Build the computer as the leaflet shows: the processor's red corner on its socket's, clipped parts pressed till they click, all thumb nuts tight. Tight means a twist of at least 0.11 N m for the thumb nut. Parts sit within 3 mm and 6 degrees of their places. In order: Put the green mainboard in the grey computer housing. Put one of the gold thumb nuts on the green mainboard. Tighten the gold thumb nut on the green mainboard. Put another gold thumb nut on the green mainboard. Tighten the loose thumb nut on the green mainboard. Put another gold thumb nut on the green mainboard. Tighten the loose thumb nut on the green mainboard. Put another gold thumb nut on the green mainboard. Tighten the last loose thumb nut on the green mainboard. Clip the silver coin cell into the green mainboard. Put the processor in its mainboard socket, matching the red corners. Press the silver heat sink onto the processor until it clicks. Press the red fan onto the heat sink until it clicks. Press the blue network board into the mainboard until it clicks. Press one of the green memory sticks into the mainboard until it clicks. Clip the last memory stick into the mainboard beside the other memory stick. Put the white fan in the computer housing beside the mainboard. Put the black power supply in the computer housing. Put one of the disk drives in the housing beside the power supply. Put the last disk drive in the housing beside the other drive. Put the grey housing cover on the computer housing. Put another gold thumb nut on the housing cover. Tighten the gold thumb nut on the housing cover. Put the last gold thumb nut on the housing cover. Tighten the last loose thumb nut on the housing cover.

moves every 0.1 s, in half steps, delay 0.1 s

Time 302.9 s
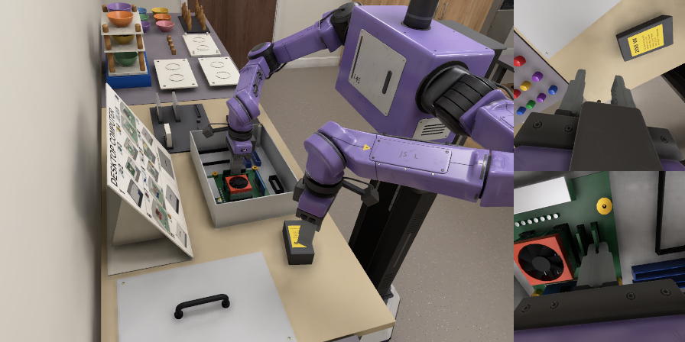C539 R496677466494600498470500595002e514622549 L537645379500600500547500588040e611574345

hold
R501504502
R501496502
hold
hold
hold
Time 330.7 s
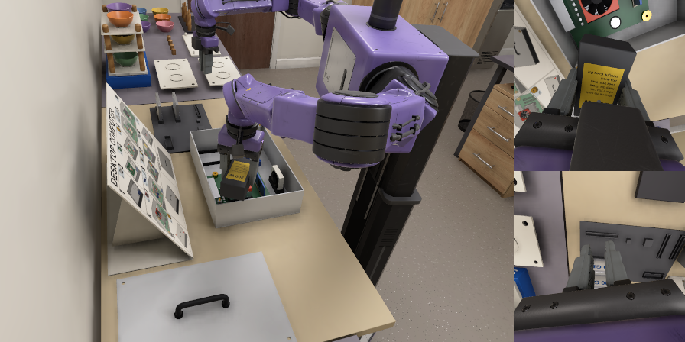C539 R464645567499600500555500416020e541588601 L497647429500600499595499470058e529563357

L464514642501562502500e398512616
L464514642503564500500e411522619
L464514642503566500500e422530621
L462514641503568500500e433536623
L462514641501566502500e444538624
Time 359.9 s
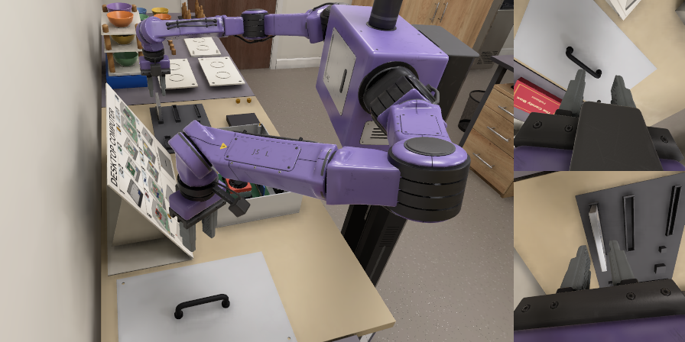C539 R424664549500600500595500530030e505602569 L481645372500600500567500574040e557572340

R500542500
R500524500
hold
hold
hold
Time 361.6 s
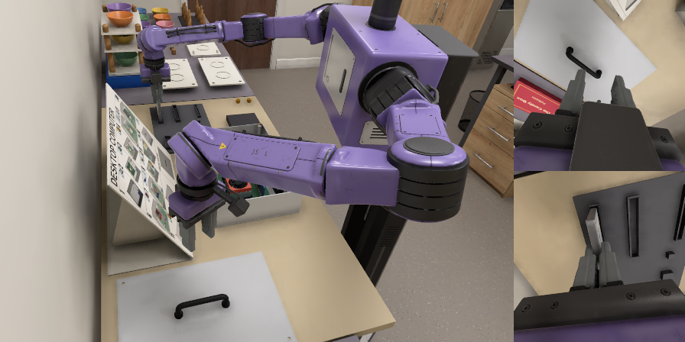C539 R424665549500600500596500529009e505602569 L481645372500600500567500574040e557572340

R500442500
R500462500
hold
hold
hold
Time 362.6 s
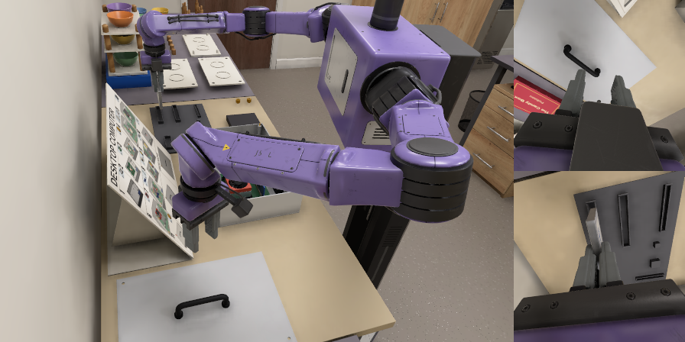C539 R428657549501600500595499530009e511599571 L486645372501600500567500574040e563572341

B458500503
B469500503
hold
hold
hold
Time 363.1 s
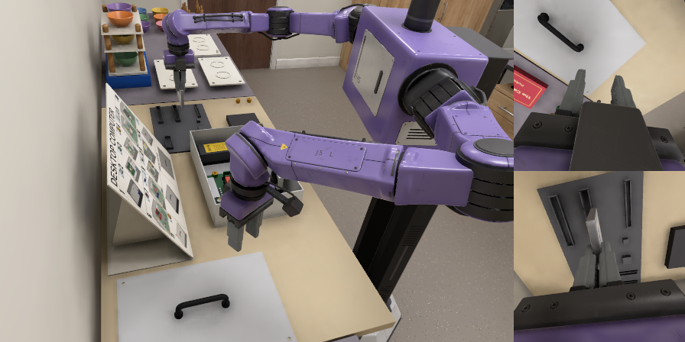C539 R443655549499600500595501530009e523599572 L503644373499600500566501575040e577572341

hold
hold
hold
hold
hold
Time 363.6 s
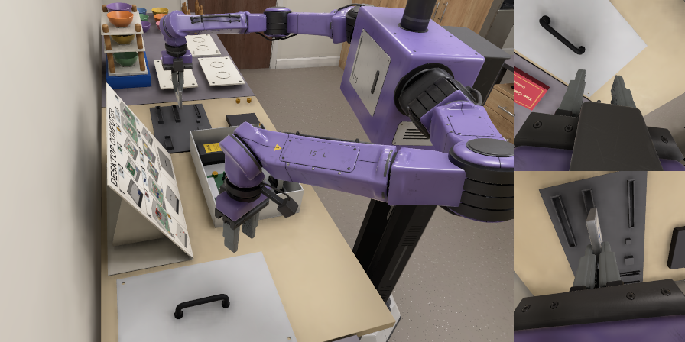C539 R442656549500600500595500530009e522599571 L501644373500600500566500575040e577572341

hold
hold
hold
R506476498
R511456492
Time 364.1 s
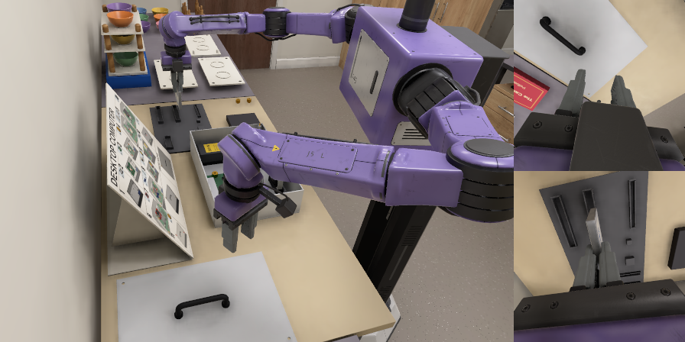C539 R442656549500600500595500530009e522598572 L501645373500600500566500575040e577572341

R531434475
R557424456
R583430437e531478547
R601444424e532484544
R609464416
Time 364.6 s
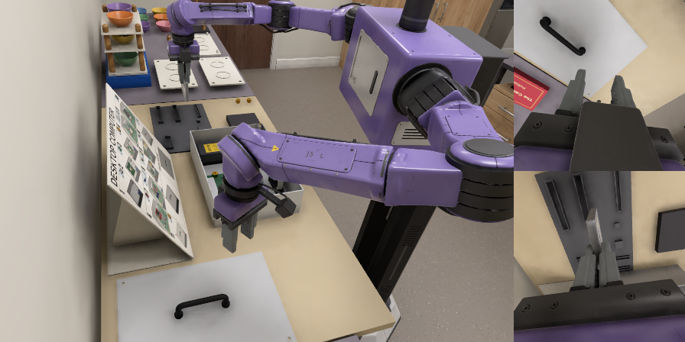C539 R453642540499600500595501530009e527594580 L501645373500600500566500575040e577571341

R613476413
R614486412
R616492411e515492517
R617496410e510498510
R617500410
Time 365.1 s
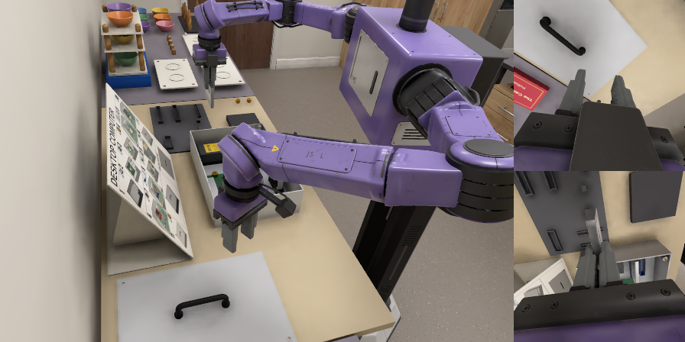C539 R476639523499600500595501530009e532591585 L501645373500600500566500575040e577572341

R617500410
R616502411
R616500411e480496480
R613504413e474504472
R601530424e475516469
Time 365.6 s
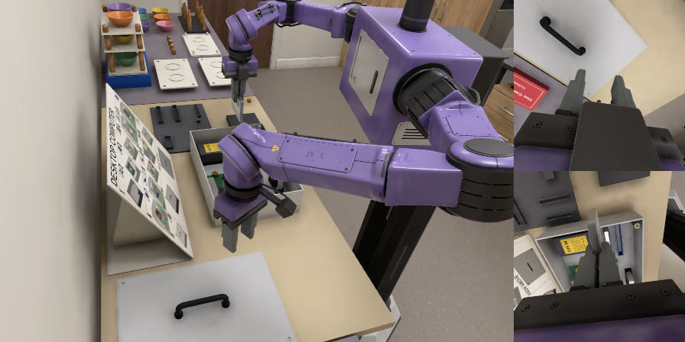C539 R499639505499600500595501530009e529590583 L501645373500600500566500575040e577572341

R581562439e480532472
R552596462e492546481
R526610481e503558490
R510602493e508554494
R503580500e510544497
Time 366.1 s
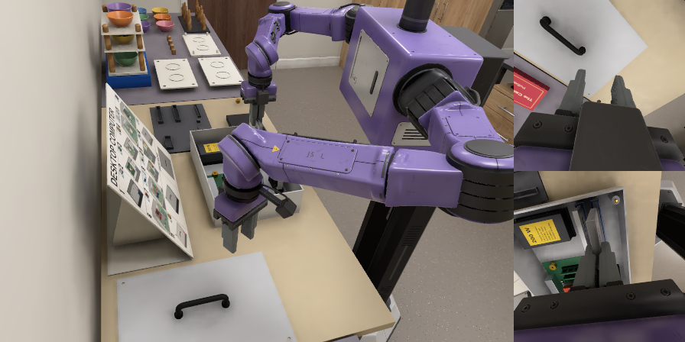C539 R510656497500600500595500530009e527599578 L501645373500600500566500575040e577572341

R500548500
hold
hold
hold
hold
R500512503500498500500
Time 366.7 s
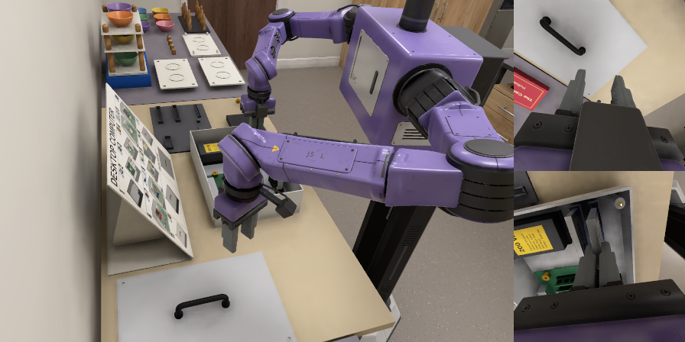C539 R510663497500600500595500530009e528602578 L501645373500600500566500575040e577572341

R500522503500496500500
R500524503
hold
hold
hold
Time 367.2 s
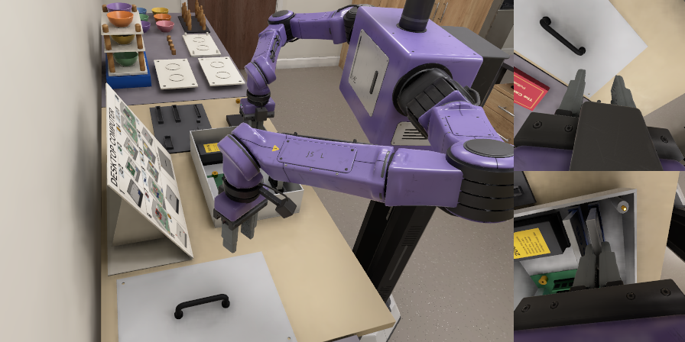C539 R509666497500600500595500532009e529604578 L501645373500600500566500575040e577572341

hold
R500510500
R500522500500498500500
R500532500
R500532500
R500524500
hold
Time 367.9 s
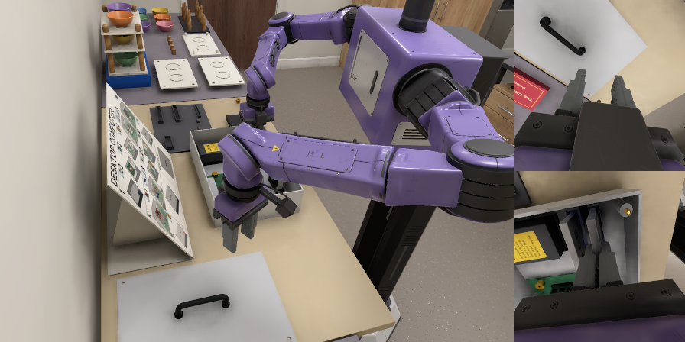C539 R509671497500600500594500533009e529606578 L501645373500600500566500575040e577572341

hold
hold
hold
R500506500500500500514
R500506500500500500508
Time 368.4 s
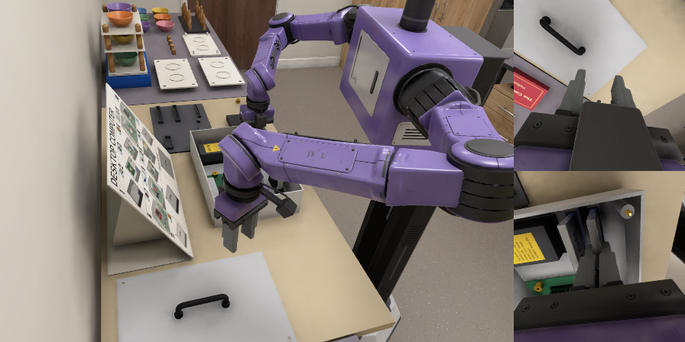C539 R509671497500600500594500533023e529606578 L501645373500600500566500575040e577572341

hold
hold
hold
hold
R500500500
hold
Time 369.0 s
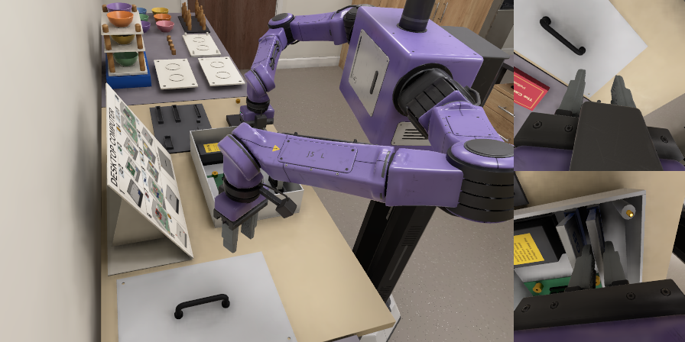C539 R509672497500600500594500533017e529606578 L501645373500600500566500575040e577572341

hold
R500482500e501498502 L491512491500486500500
R500462500e498488504 L480526482500470500500
R497430502e496472508 L466542470500446500500
R494410509500500500507e495454514 L459552463500426500503
R482402530e506448525 L453556460500412500500
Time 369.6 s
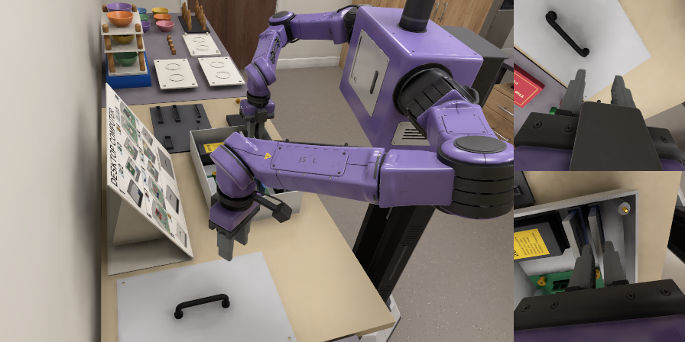C539 R509663497500600500594500533024e529603579 L496650369500600500546500589043e572571343

R471412556502502499500e522450541 L452558458500404500495
R457436581e540464552 L452558458500404503500
R446462596 L453556460500408503500
R436480599499502498500 L460550465500426503500
R433488588 L467542472498446501500
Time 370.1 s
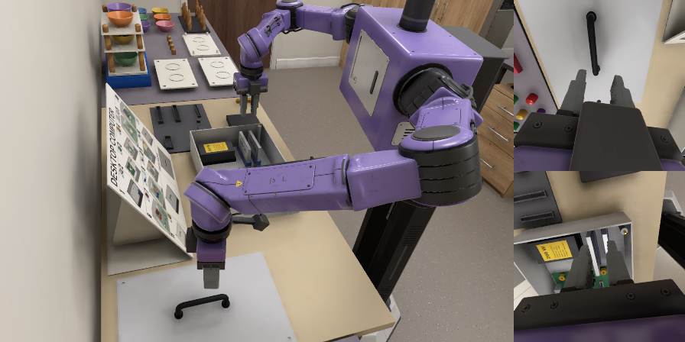C539 R500650512500600500595500532024e536595588 L487662361500600500484500599038e562571347

R437490563500502500500 L479526481498468501500
R449490535
R466492515
hold
hold
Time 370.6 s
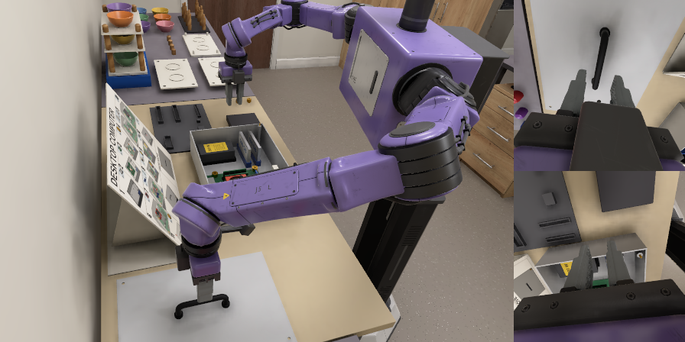C539 R491648520500600500595500531024e538593590 L484665359500600499470500596038e558571349

hold
hold
L502524499
L503548500
L504564499502500499500
L503560500e482530506
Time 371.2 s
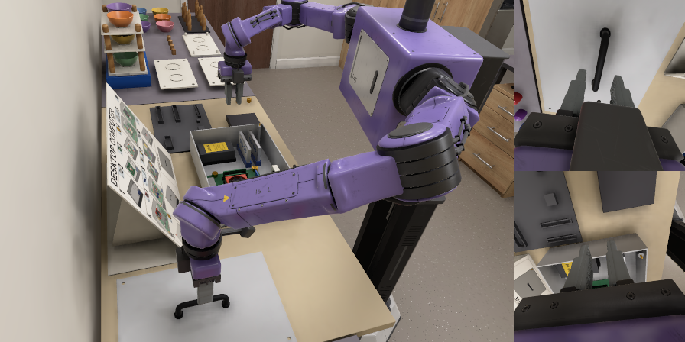C539 R491648520500600500595500531024e538593590 L485669358500600499470501596038e557573350

L501550502
L500538500
L500524500
R500500500
hold
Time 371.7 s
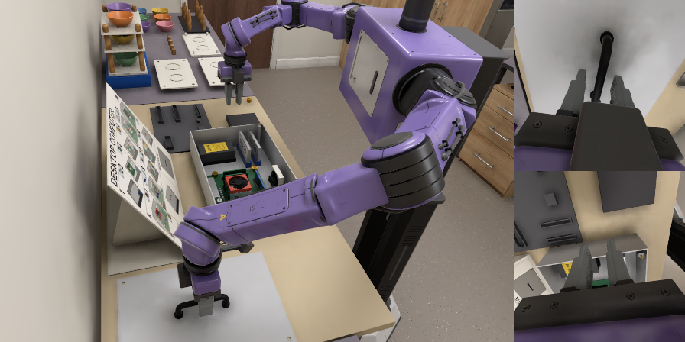C539 R491648520500600500595500531024e538593590 L485678358500600500470500596038e554577351

hold
hold
L501500502500500500462
hold
hold
hold
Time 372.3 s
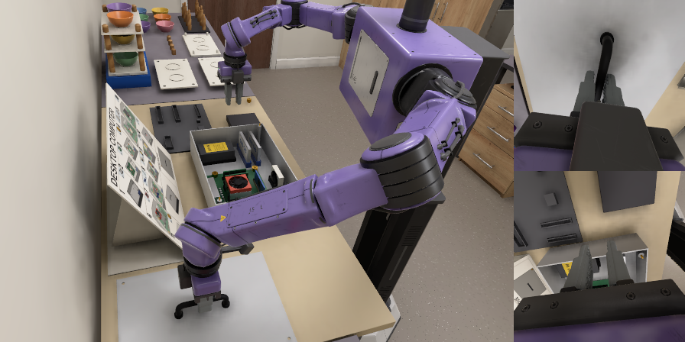C539 R491649520500600500595500531024e538593590 L485678359500600500470500596011e554577351

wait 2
L500478500
L500458500
L500438500
L498436501
L501450502
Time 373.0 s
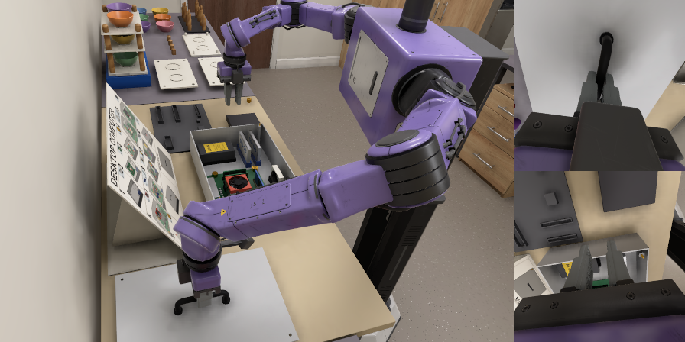C539 R490649520500600500595500531024e538593590 L485672358500600500471500596011e557574350

hold
hold
hold
hold
hold
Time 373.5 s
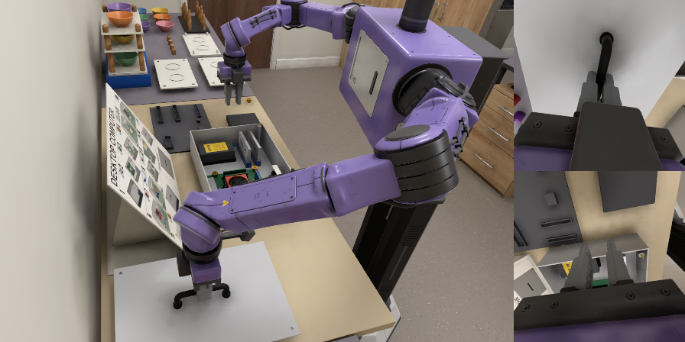C539 R490649520500600500595500531024e538593590 L485669358500600500470500596011e558572349

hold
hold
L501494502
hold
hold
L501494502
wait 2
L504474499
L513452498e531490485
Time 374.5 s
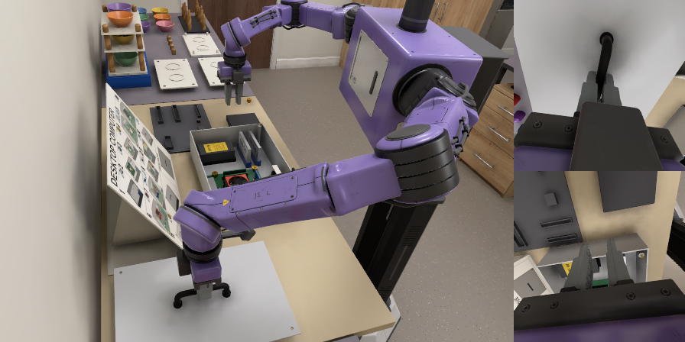C539 R491649520500600500595500531024e538593590 L485668359500600500470500596011e558572349

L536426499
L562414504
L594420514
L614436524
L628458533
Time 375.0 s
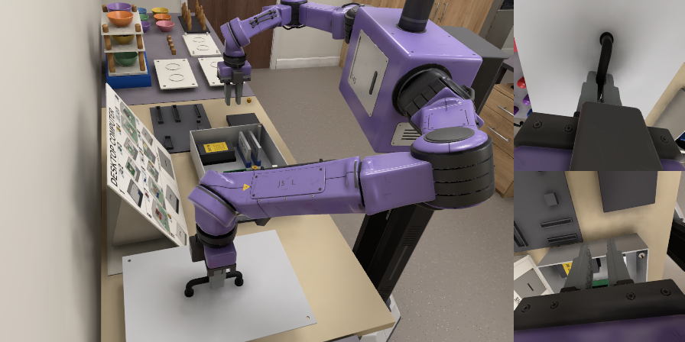C539 R490649520500600500595500531024e538593590 L495655359500600500470500595011e575571342

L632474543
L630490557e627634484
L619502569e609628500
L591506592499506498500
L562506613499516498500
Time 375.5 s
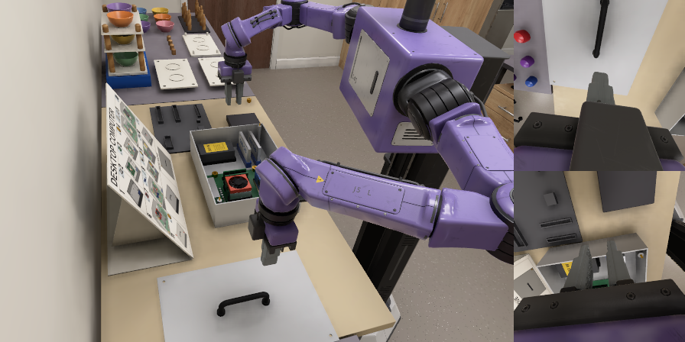C539 R491648520500600500595500531024e538593590 L520650369499600500471499596000e600593339

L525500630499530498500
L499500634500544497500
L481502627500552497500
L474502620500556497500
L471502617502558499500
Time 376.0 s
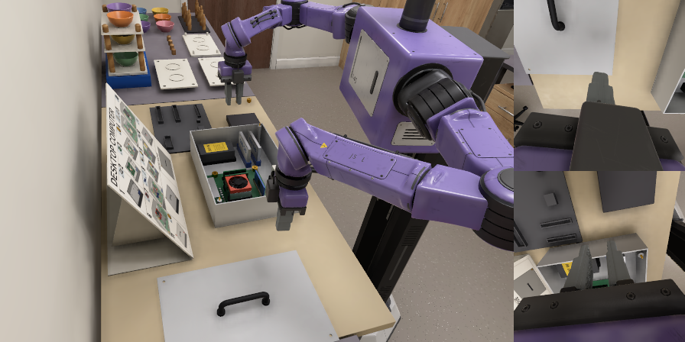C539 R491649520500600500595500531024e538593590 L523650394499600499495501600000e580571341

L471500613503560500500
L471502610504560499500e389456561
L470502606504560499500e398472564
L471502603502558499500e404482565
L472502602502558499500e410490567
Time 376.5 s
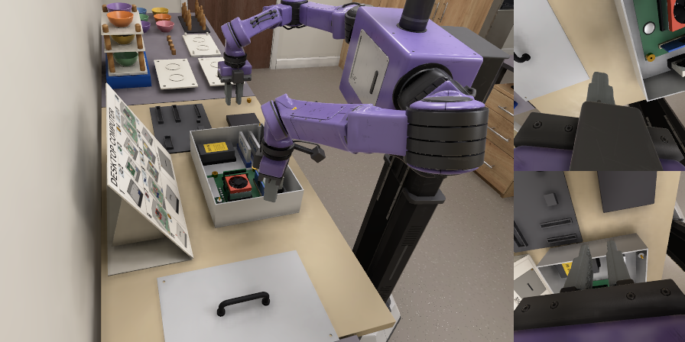C539 R491649520500600500595500531024e538593590 L517651415500600499535501594000e557560354

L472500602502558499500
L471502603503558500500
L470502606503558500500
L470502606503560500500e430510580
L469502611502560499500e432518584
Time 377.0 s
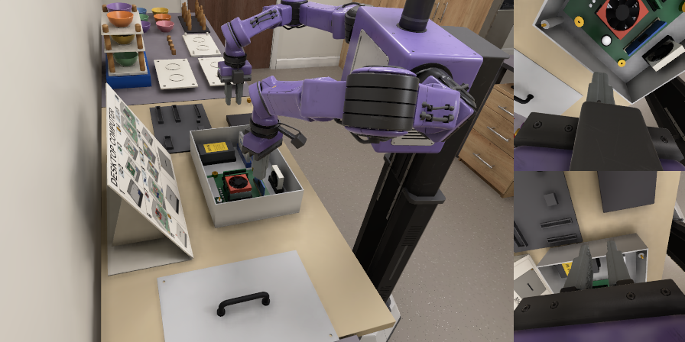C539 R491649520500600500595500531024e538593590 L511651434500600499566501575000e543559366

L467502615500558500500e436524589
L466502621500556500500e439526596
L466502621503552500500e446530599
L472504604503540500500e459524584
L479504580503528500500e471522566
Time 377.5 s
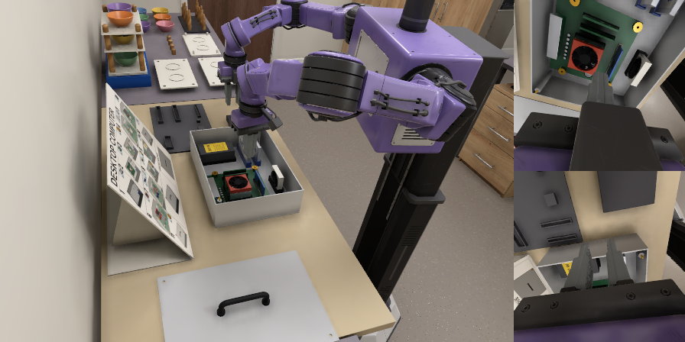C539 R491649520500600500595500531024e538593590 L503651459500600499592500540000e529564388

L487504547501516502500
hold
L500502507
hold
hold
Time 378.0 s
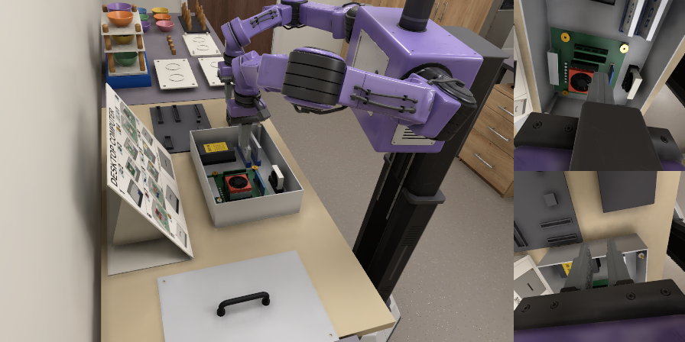C539 R491649520500600500595500531024e538593590 L501651467500600500595501531000e527565393

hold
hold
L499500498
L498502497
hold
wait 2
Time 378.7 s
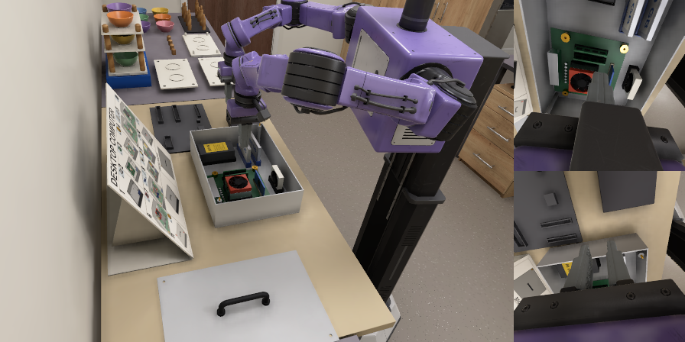C539 R491649520500600500595500531024e538593590 L501652467499600500595501531000e527565393

L501502477500494500500
L504506450500486500500
L504510413500472500500e526494430
L505514385500462500538e538496409
L506518365502450499500e551496394
